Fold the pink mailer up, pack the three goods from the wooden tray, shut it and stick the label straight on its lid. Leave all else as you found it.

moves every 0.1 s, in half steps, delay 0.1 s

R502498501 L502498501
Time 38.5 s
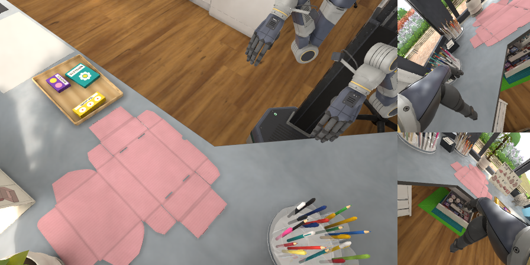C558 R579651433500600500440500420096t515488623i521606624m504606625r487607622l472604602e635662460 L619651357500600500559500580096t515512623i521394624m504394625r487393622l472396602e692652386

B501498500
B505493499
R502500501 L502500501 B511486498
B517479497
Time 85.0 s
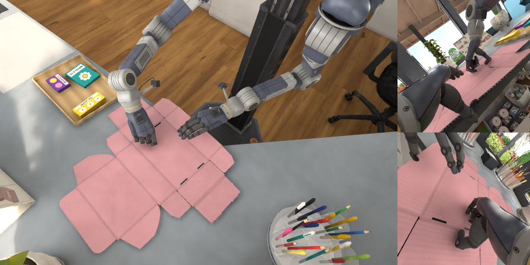C558 R475700362500600499553499415028t516518606i516577607m506544574r490540566l479539560e478655457 L515689366450582472572557540096t515517621i521395625m504394625r487393621l472395602e628667426

R502510506t500499501 L485464486503496495500t501491503
Rt500498501 L479466482506494492500t501490504e466524461
R502510506i499500502 L475472474508492488500t501490504
Rt501498501 L474478470508492485500
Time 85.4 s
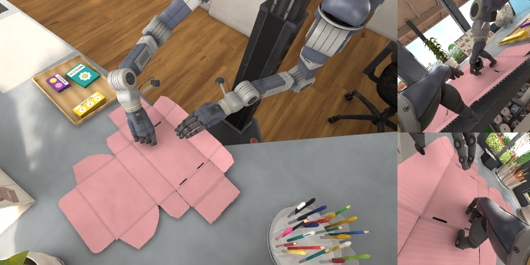C558 R474700363500600500553500415028t515517607i516577607m506544574r490540566l479539560e478655457 L511682361457586474574550545096t515515622i521395625m504394625r487393621l472395602e621672418

R504508505 L472484468510492484500t501490503
L472488468511492485500
Rt501499500 L474494467511490485500
Rt501499500 L474498470509490486500
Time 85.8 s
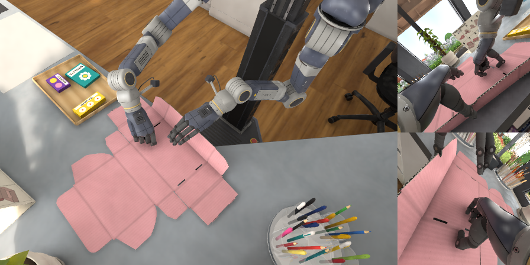C558 R474700363500600500553500416028t516517607i516577608m506544574r490540566l479539560e478655457 L507680355468592478575539553096t515510624i521395625m504394625r487393621l472395602e610675400

Rt501499500 L476500473508490488500
L479502476508492488500t502497501
L483502480508494491500
R503506503t500501500 L488502486506496495500t502498501
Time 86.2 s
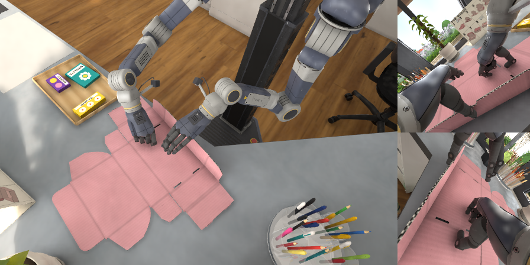C558 R475700363500600500554500416029t516516607i516577608m506544574r490540566l479539560e478656457 L502681349478596482575529560096t515509624i521395625m504394625r487393621l472395602e602674387

Ri500501500 L495502491t502498501
R503506503 Lt502498501
L499500498
R503506503
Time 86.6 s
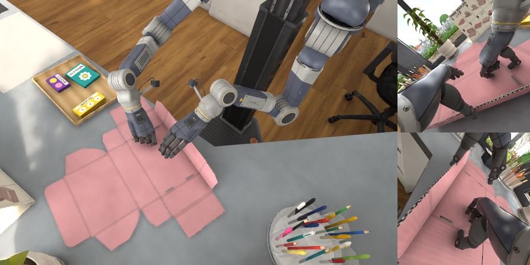C558 R475700363500600500554500416028t516517607i516577607m506544574r490540566l479539560e478656457 L501681348480597484574526562096t515512623i521395625m504394625r487393621l472395602e600674385

hold
R503508503
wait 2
R503512503
R503518503
R503520503t499499500
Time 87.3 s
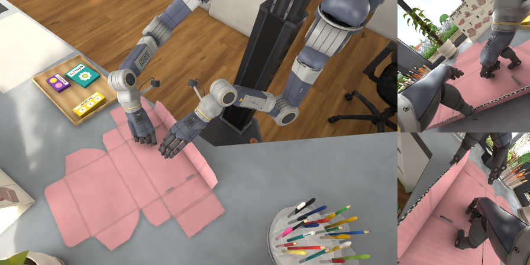C558 R475700363500600500554500416028t516517607i516577607m506544574r490540566l479539560e478656457 L501681348480596484574526562096t515513623i521395625m504394625r487393621l472395602e600674385

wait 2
Lt501495502
R503520503
hold
Rt500498500i500500502
hold
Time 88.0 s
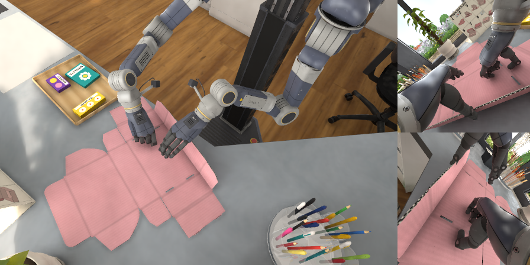C558 R475700363500600500553500415028t516517606i516577607m506544574r490540566l479539560e478656457 L501681348480597484574526562096t515512623i521395625m504394625r487393621l472395602e600674385

hold
L495498497499502498500
R503522503 L490496495499504498500
R503520503 L488498492
L486500491500502500500
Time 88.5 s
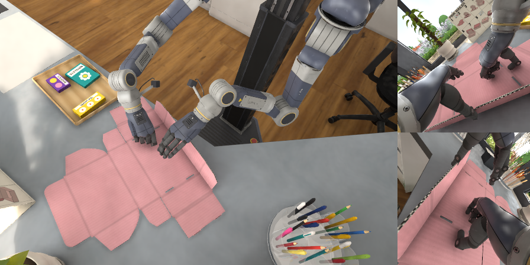C558 R475700363500600500553500415028t516517606i516577607m506544574r490540566l479539560e478656457 L500681347480597484576526560096t515512623i521395625m504394625r487393621l472395602e599673383

Rt499498500 L485502492500504500500
L485504492
Ri499501502 L484504490
L482502489498502501500
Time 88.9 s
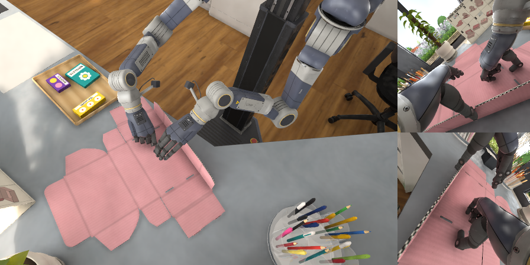C558 R475700363500600500553500415028t516517607i516576607m506544574r490540566l479539560e478656457 L497681345480597484577526559096t515513623i521395625m504394625r487393621l472395602e597672380

L484504490498504501500
L484504490500504500500
Rt499499500 L484504490500504500500t501494502
L485504492498504501500
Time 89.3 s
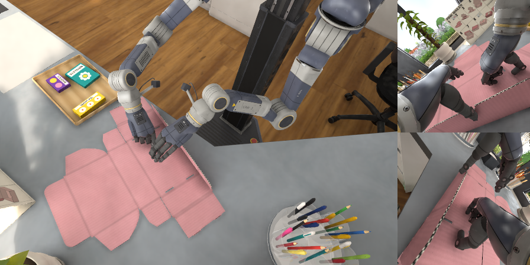C558 R475700363500600500553500415028t516517607i516576607m506544574r490540566l479539560e478656457 L493681343479597485578526557096t515514622i521395625m504394625r487393621l472395602e595671377

L485506492
Ri499502502 L488508492t501492503
L488506492
L489506494t501491503
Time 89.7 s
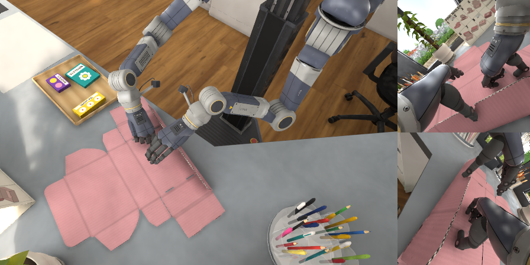C558 R475700363500600500553500415028t516517607i516576607m506544574r490540566l479539560e478656457 L490682342479597485579526556096t515513623i521395625m504394625r487393621l472395602e593670376

L492504494
L495502494
hold
hold
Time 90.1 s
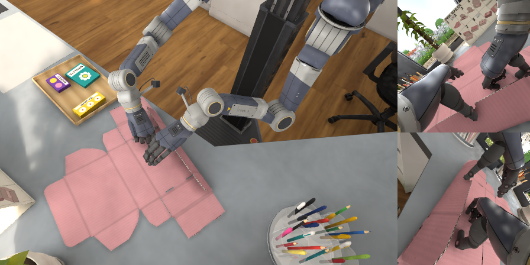C558 R475700363500600500553500415028t516517607i516576607m506544574r490540566l479539560e478656457 L490683341479597485579526556096t515513623i521395625m504394625r487393621l472395602e593670375

Ri499503502
L499502498t501491503
hold
hold
Lt501492502
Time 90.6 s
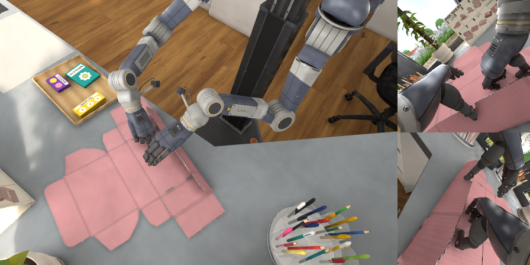C558 R475700363500600499553500415028t516517607i516577607m506544574r490540566l479539560e478656457 L490683341479597484579526556096t515512623i521395625m504394625r487393621l472395602e593670375

Lt501493502
L503498500500502500500e505498493
L511494504502502499500
Rt499499501 L519492507505500496500
